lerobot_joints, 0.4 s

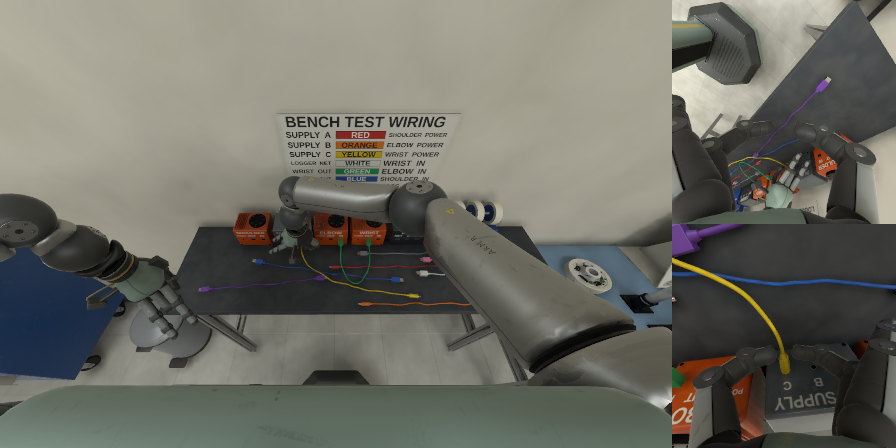R joints 76 -10 -101 58 -68 -16 68, 561 127 35, 19 5 -98, 2 100 6, 15, tips 0 -17 129, 23 100 132, 0 16 131, -23 96 135. L joints 97 94 -103 130 -77 1 -19, 345 395 161, 6 -17 -98, 82 57 -5, 19, tips 0 19 129, 23 -103 129, 0 -18 131, -23 -102 129. Torso joints 846. Base. Head 0 51. Camera 130 4 707, 63 0 -78, 0 -100 0
{"right_j1.pos": 76.4, "right_j2.pos": -10.0, "right_j3.pos": -101.2, "right_j4.pos": 57.7, "right_j5.pos": -68.0, "right_j6.pos": -15.8, "right_j7.pos": 68.1, "right_grip.pos": 12, "right_thumb_x.pos": 0.0, "right_thumb_y.pos": -17.1, "right_thumb_z.pos": 128.9, "right_index_x.pos": 23.0, "right_index_y.pos": 100.0, "right_index_z.pos": 131.6, "right_middle_x.pos": 0.0, "right_middle_y.pos": 15.5, "right_middle_z.pos": 130.5, "right_ring_x.pos": -23.0, "right_ring_y.pos": 96.3, "right_ring_z.pos": 134.7, "left_j1.pos": 97.0, "left_j2.pos": 93.6, "left_j3.pos": -103.4, "left_j4.pos": 129.8, "left_j5.pos": -76.8, "left_j6.pos": 1.4, "left_j7.pos": -19.1, "left_grip.pos": 15, "left_thumb_x.pos": 0.0, "left_thumb_y.pos": 18.9, "left_thumb_z.pos": 129.3, "left_index_x.pos": 23.0, "left_index_y.pos": -102.7, "left_index_z.pos": 128.8, "left_middle_x.pos": 0.0, "left_middle_y.pos": -17.6, "left_middle_z.pos": 130.7, "left_ring_x.pos": -23.0, "left_ring_y.pos": -102.3, "left_ring_z.pos": 129.2, "t1.pos": 845.7, "forward.pos": 0.0, "left.pos": 0.0, "turn_left.pos": 0.0, "pan.pos": 0.1, "tilt.pos": 51.0}

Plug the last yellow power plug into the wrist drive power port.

{"right_j1.pos": 78.0, "right_j2.pos": -9.4, "right_j3.pos": -100.0, "right_j4.pos": 60.2, "right_j5.pos": -70.5, "right_j6.pos": -15.7, "right_j7.pos": 69.3, "right_grip.pos": 12, "right_thumb_x.pos": 0.0, "right_thumb_y.pos": -17.1, "right_thumb_z.pos": 129.5, "right_index_x.pos": 23.0, "right_index_y.pos": 103.0, "right_index_z.pos": 128.6, "right_middle_x.pos": 0.0, "right_middle_y.pos": 16.0, "right_middle_z.pos": 130.9, "right_ring_x.pos": -23.0, "right_ring_y.pos": 102.1, "right_ring_z.pos": 129.2, "left_j1.pos": 96.1, "left_j2.pos": 90.7, "left_j3.pos": -103.4, "left_j4.pos": 131.5, "left_j5.pos": -75.8, "left_j6.pos": 0.6, "left_j7.pos": -16.2, "left_grip.pos": 15, "left_thumb_x.pos": 0.0, "left_thumb_y.pos": 19.0, "left_thumb_z.pos": 129.2, "left_index_x.pos": 23.0, "left_index_y.pos": -102.2, "left_index_z.pos": 128.9, "left_middle_x.pos": 0.0, "left_middle_y.pos": -17.7, "left_middle_z.pos": 130.6, "left_ring_x.pos": -23.0, "left_ring_y.pos": -102.5, "left_ring_z.pos": 129.0, "t1.pos": 845.7, "forward.pos": 0.2, "left.pos": 0.0, "turn_left.pos": 0.0, "pan.pos": 0.2, "tilt.pos": 50.9}
